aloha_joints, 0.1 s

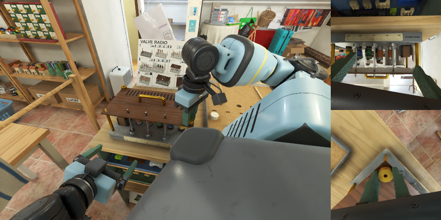R joints -43 85 87 141 103 -103 55, 287 -388 1007, 1 0 -100, 14 99 0, 25. L joints 107 15 -98 117 -156 40 -130, 411 -170 954, 33 -83 -45, 94 26 20, 110. Torso joints 411. Base. Head -55 40. Camera 161 -70 1326, 44 -63 -64, -82 -57 0
[1.860, 0.253, -1.714, 2.039, -2.728, 0.698, -2.268, 1.00, -0.745, 1.477, 1.522, 2.462, 1.795, -1.792, 0.960, 0.23, 0.411, 0.000, 0.000, 0.000, -0.960, 0.697]

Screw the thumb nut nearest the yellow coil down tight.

[1.860, 0.253, -1.714, 2.039, -2.728, 0.697, -2.268, 1.00, -0.739, 1.477, 1.515, 2.461, 1.794, -1.792, 1.090, 0.20, 0.411, 0.000, 0.000, 0.000, -0.958, 0.697]
